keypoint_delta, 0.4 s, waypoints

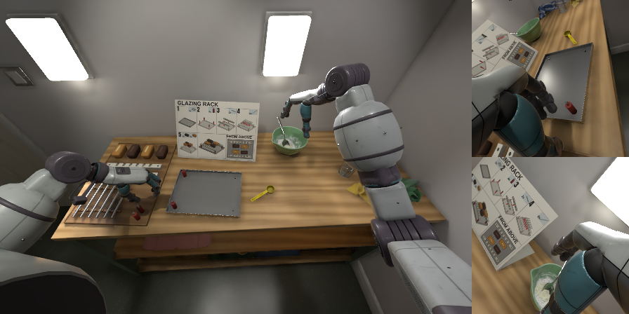R 240 443 599, 0 100 0, -43 -1 90, 119, tips 21 -14 152, 30 130 154, 6 130 155. L -340 596 361, 2 100 0, -84 2 -54, 42, tips 21 -27 153, 34 -90 154, 9 -89 154. Base. Camera 725, 0 73 68, 100 0 0

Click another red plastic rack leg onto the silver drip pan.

R500501499500500500500501500t500500500i500500500m500500500 L447533493496499507494501492t500500500i500500500m500500500 B500500500
